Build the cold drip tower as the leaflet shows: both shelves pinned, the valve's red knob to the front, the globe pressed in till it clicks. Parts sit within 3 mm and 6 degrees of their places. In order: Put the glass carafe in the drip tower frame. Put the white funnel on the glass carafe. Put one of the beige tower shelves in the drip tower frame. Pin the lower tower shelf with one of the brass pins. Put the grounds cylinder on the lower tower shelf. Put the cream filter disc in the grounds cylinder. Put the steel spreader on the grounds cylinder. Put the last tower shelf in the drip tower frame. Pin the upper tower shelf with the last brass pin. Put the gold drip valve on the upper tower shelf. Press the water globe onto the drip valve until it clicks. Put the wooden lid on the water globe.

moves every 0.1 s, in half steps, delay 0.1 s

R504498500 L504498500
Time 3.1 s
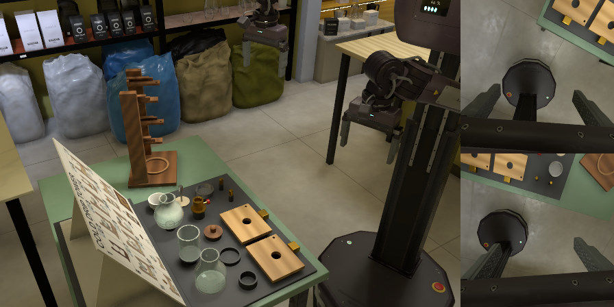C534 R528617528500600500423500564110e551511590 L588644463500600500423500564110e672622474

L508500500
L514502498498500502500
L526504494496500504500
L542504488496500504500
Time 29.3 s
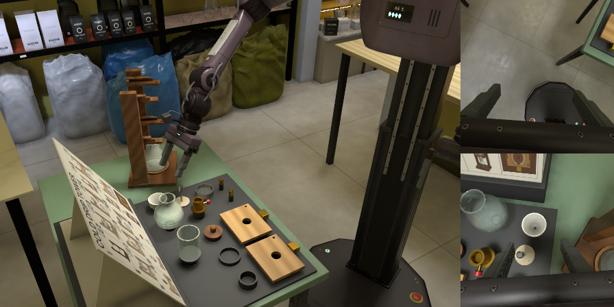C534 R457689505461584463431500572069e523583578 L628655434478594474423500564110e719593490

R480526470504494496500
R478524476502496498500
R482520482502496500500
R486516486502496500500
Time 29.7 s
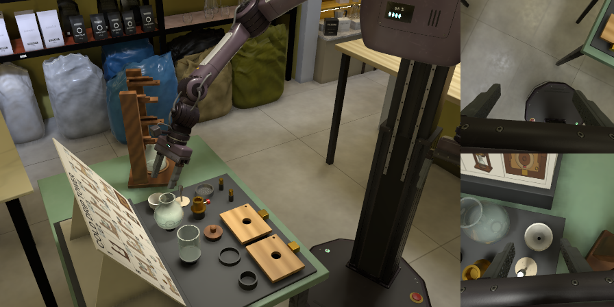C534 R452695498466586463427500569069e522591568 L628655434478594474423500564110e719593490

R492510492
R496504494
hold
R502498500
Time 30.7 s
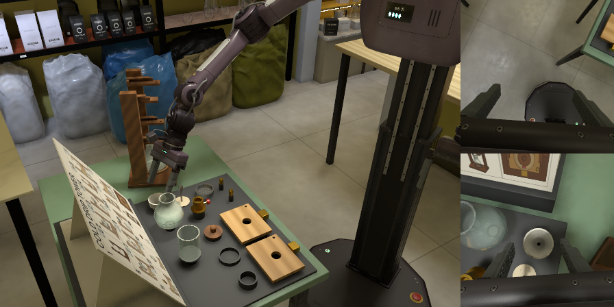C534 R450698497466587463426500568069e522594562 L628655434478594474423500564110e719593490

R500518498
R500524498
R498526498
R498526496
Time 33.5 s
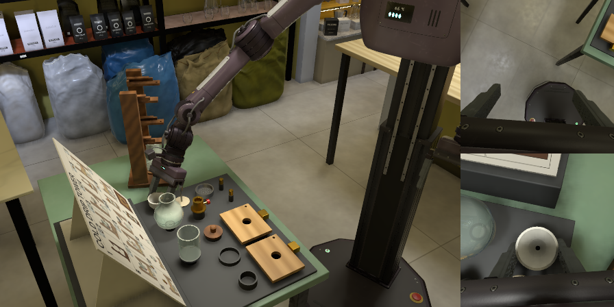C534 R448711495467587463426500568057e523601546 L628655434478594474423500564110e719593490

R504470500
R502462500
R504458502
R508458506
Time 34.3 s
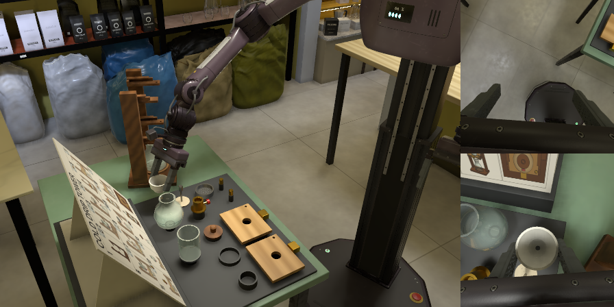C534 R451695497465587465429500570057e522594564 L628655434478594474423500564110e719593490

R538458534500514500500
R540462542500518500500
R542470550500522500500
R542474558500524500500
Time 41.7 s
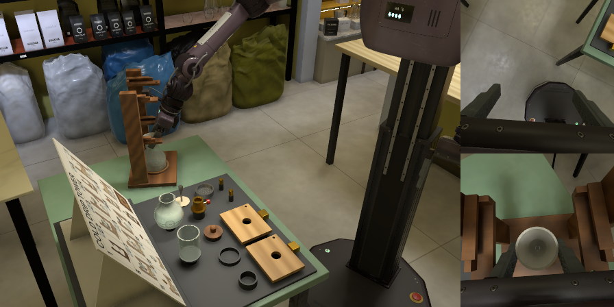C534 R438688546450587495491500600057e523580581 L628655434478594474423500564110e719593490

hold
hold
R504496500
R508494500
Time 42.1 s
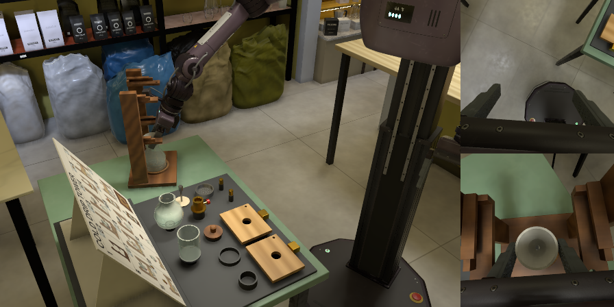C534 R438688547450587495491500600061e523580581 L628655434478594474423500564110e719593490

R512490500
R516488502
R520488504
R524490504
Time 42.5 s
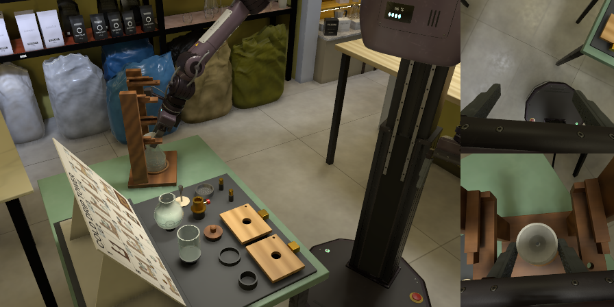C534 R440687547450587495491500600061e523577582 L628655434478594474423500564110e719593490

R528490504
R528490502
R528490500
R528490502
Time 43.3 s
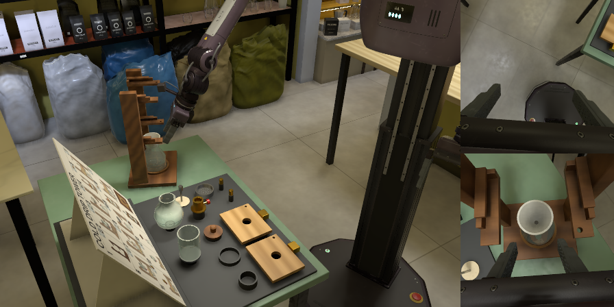C534 R451684548450587495491500600061e521565586 L628655434478594474423500564110e719593490

R512498500
hold
hold
hold
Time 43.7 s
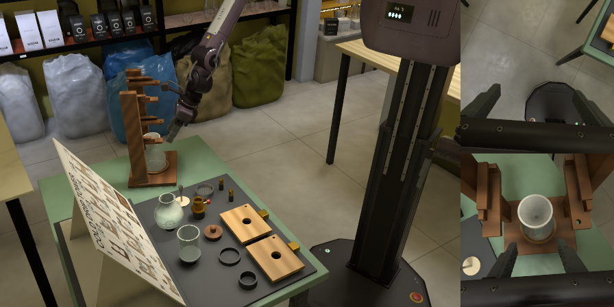C534 R453683548450587495491501600061e521563586 L628655434478594474423500564110e719593490

R510498498
R518496494500498502500
R528496488500496502500
R538496484500496502494
R554496480500494502500
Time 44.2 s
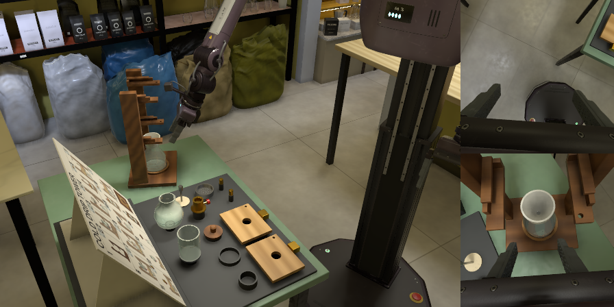C534 R456683547450586494489500599061e520561586 L628655434478594474423500564110e719593490

R566496478500492504500
R574498472500490504500
R580500464500490504500
R580504456498490506494
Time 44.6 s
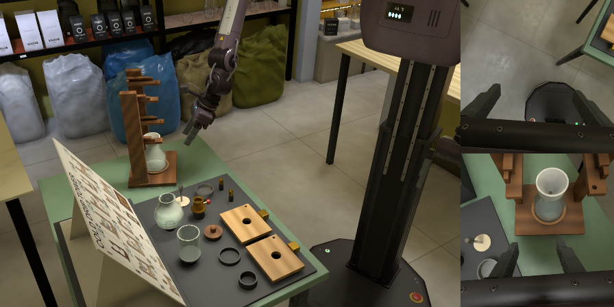C534 R469683541448585491483500599055e518557585 L628655434478594474423500564110e719593490

R578508450498488506500
R576510446498488506496
R576508442498488504500
R578512436498488504500
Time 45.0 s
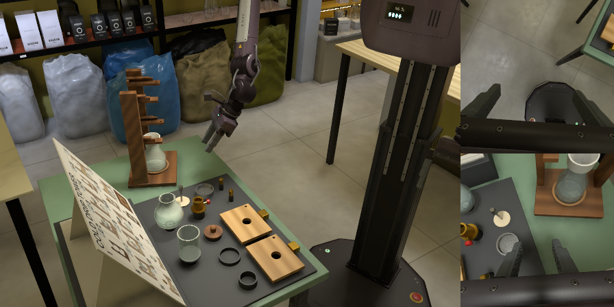C534 R486685531446583486475500597045e523564589 L628655434478594474423500564110e719593490

R580516432498488506500
R582516432498488506500
R582514434498488506500
R578516436498486506500e538572480
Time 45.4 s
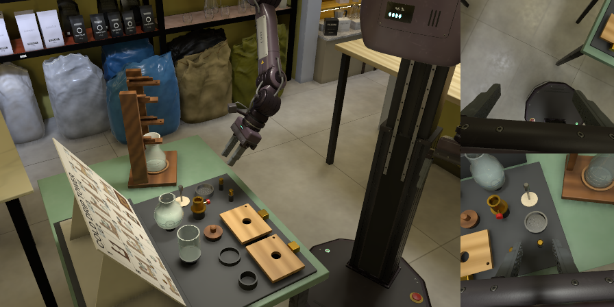C534 R504688517445581480467500594045e534580591 L628655434478594474423500564110e719593489

R574516438498486506500
R564518440498488504500
R558520442498490504500
R550522440500492504500
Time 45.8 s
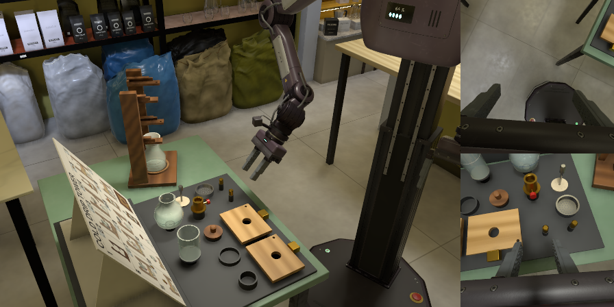C534 R519692503444579474458500591045e542596586 L628655434478594474423500564110e719593489

R544524440500494502500
R534524446498494502500
R524522454
R520520464500496500500e512524468
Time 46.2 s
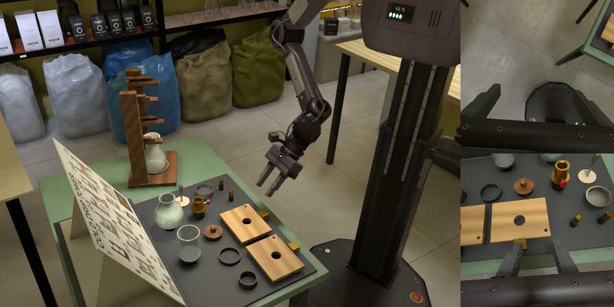C534 R529697490444577470453500588045e550607577 L628655434478594474423499564110e719593489

R516516472500496500500
R510510482
R506506488
hold
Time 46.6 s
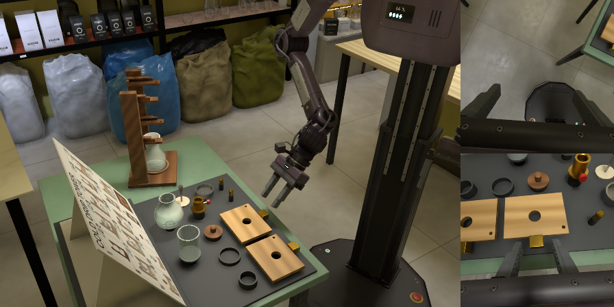C534 R532701484444577469451500587045e553612571 L628655434478594474423499564110e719593489

hold
hold
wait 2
R500500502
R500502502
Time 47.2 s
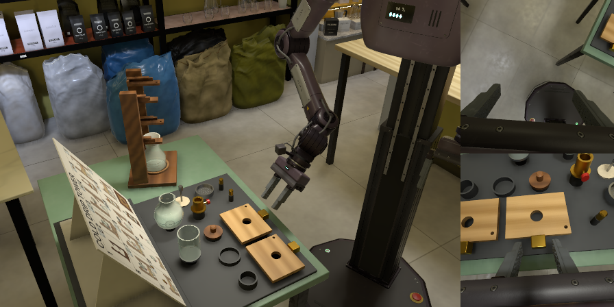C534 R532701483444577469451500587045e553612571 L628655434478594474423499564110e719593489

hold
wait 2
R500500500
R500504500
R500510500
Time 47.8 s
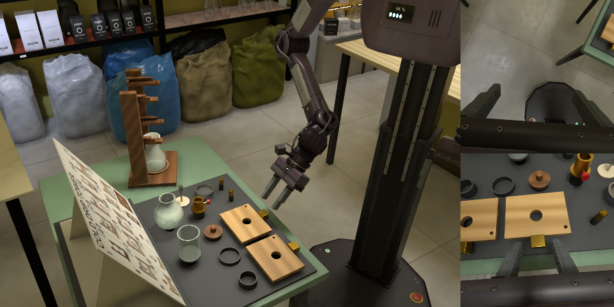C534 R532701483444577469451500587045e553612571 L628655434478594474423499564110e719593489

R498516500
R496522500498500502500
R494524498
R494524498
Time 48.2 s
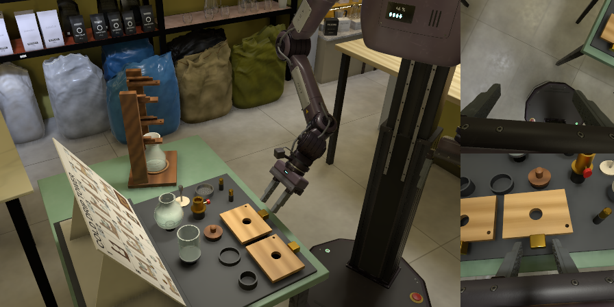C534 R531705483444576469451500587045e554613569 L628655434478594474423499564110e719593489

R494522498
R494518498
R494514496
R494510498
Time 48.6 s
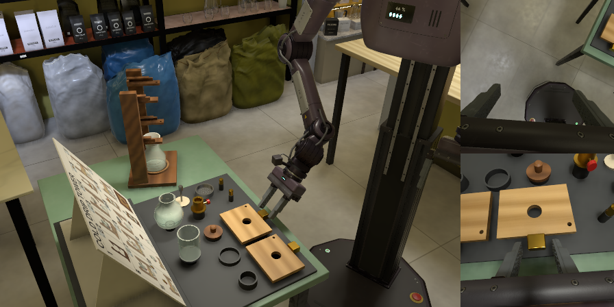C534 R530710482444576468451500587045e555615567 L628655434478594474423499564110e719593489

R496506500
R498504500
R498502500
hold
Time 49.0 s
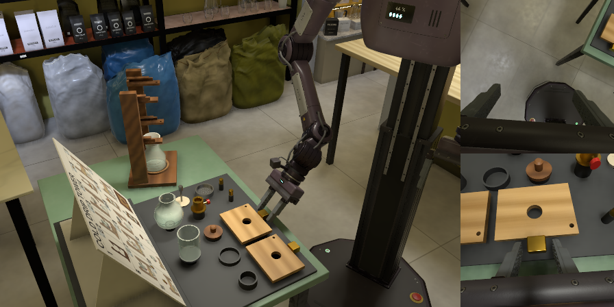C534 R529712482444576468451500587045e556615566 L628655434478594474423499564110e719593489

hold
R500500502500500500460
R500500502500500500460
R500498502500500500460
R502498500
hold
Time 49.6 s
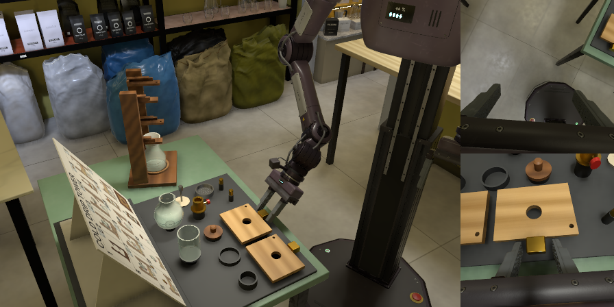C534 R528712482444576468451500587045e556615566 L628655434478594474423499564110e719593489

R502500500500500500463
hold
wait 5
R500496502
R500492502
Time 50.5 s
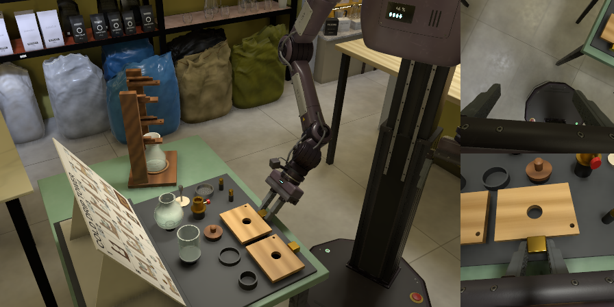C534 R529712481444576468451500587027e556615566 L628655434478594474423499564110e719593489

R500484500
R502478500
R500472502e486490510
R496464506
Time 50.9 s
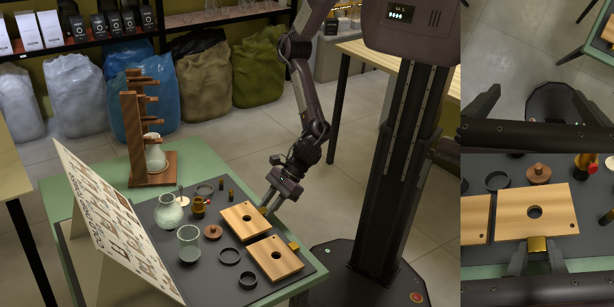C534 R529709482444577468451500587027e555614567 L628655434478594474423499564110e719593489

R490458516500502502500
R488452526500504502500
R486446536500504500500
R484444544500506500500
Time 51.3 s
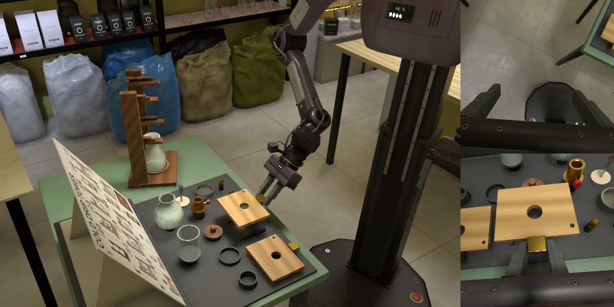C534 R527699486443577470453500588027e551610572 L628655434478594474423499564110e719593489

R480442552498508502500
R476442558498510502500
R472448564500510500500e462440542
R466454568500510500500
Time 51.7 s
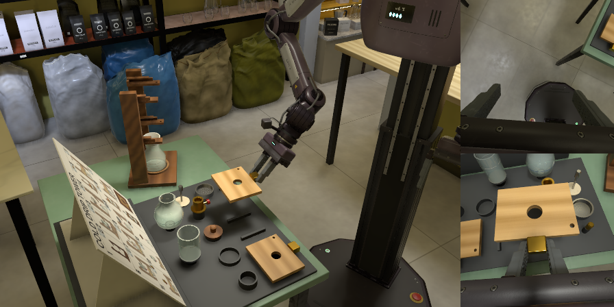C534 R522687498442577473458501591027e546600583 L628655434478594474423499564110e719593489

R460464572500510502500
R456472576500512502500
R452476578500514500500
R454480578500514500500
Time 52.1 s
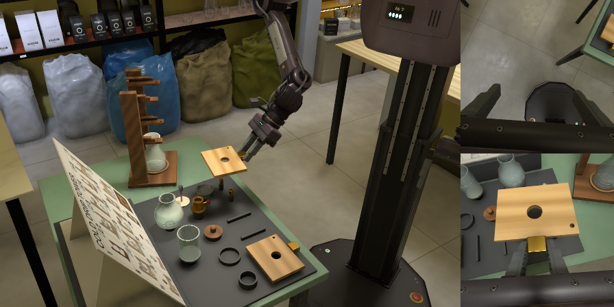C534 R512679514440577478466501594027e536584590 L628655434478594474423499564110e719593489

R454486574500514502500
R454488570500514502500
R454486572500514500500
R454484572500514500500
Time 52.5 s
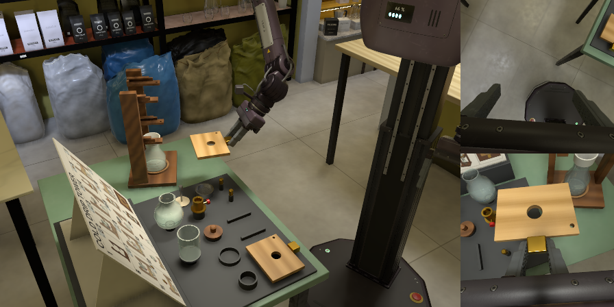C534 R502676530438577484476501597027e527568591 L628655434478594474423500564110e719593489

R454486566502512500500
R456488560500512502500
R458490552500510502500
R458492542500508500500
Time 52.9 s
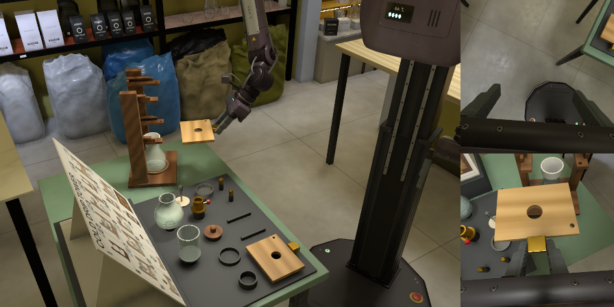C534 R492674544437577490485501599027e516552583 L628655434478594474423500564110e719593489

R458494528500508500500
R460498518
R464500512502504502500
R468498506
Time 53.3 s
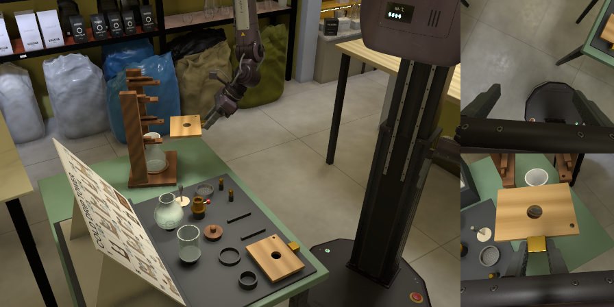C534 R482674550436577493490501599027e513546578 L628655434478594474423500564110e719593490

R474498502500502500500
R480498502
R488498502
R494496502
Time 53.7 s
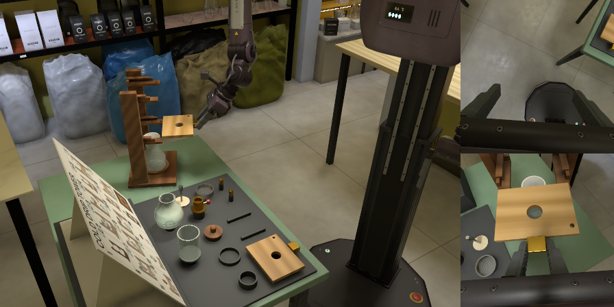C534 R476674550437577494491500600027e513546578 L628655434478594474423500564110e719593490

hold
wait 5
R504496500
hold
hold
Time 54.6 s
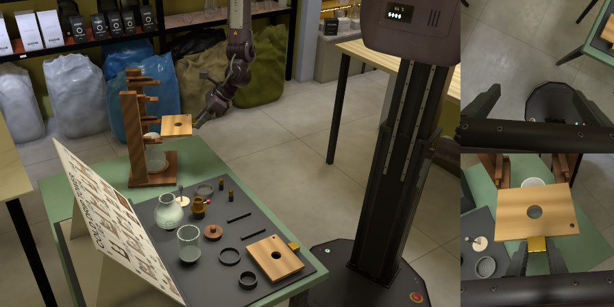C534 R476674551437577494491500600027e513545578 L628655434478594474423500564110e719593490

hold
R502498500
R502500500500500502500
R500500498
R498500498
R496502498
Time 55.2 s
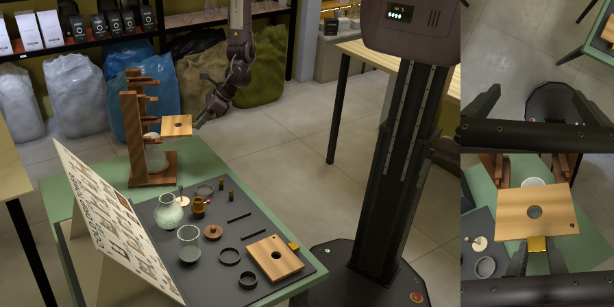C534 R475674551436577494491500600027e513546578 L628655434478594474423500564110e719593490

R496502498
R496502498
R496500498
R496498498
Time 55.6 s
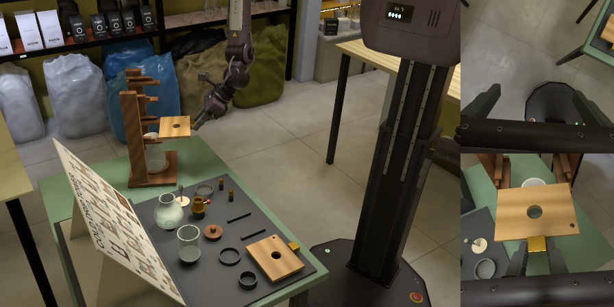C534 R474675550436577494491500600027e514547579 L628655434478594474423500564110e719593490

R496498498500502502500
R498498498
R500498500
R500498500
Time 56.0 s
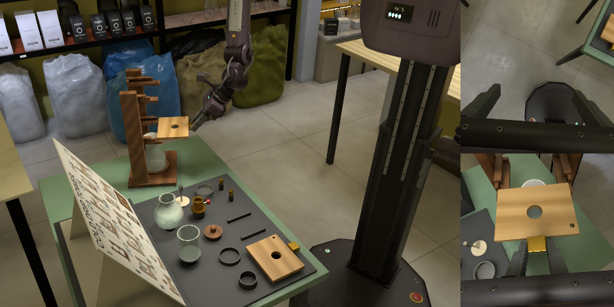C534 R473676550436576495492500600027e514548580 L628655434478594474423500564110e719593490

hold
hold
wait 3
R502498500500498500500
R500498502
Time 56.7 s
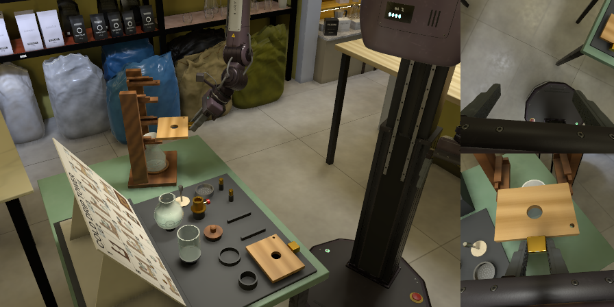C534 R472676550436576495492500600027e514548580 L628655434478594474423500564110e719593490

R498498502
R496496500
R494496498
R492498498
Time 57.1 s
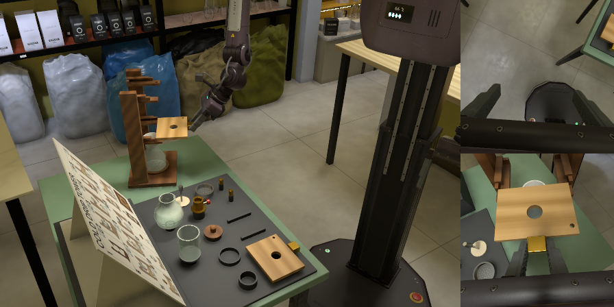C534 R471676550436577494491500600027e514548580 L628655434478594474423500564110e719593490

R502498500
hold
hold
hold
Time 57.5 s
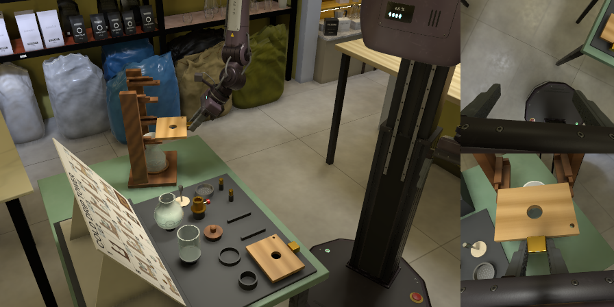C534 R471676550436577494491500600027e514548580 L628655434478594474423500564110e719593490

hold
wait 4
R504498502
hold
R504498502
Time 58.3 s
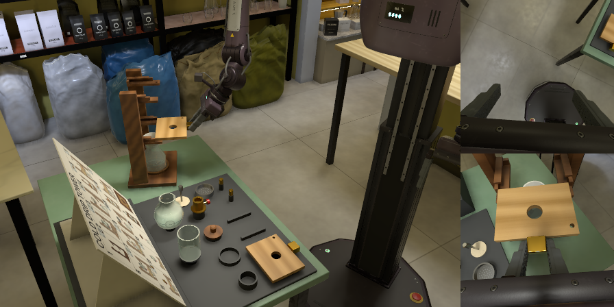C534 R471676550436577494491500600027e514548580 L628655434478594474423500564110e719593490

R504498502498500500500
R502498502
R500498502
hold
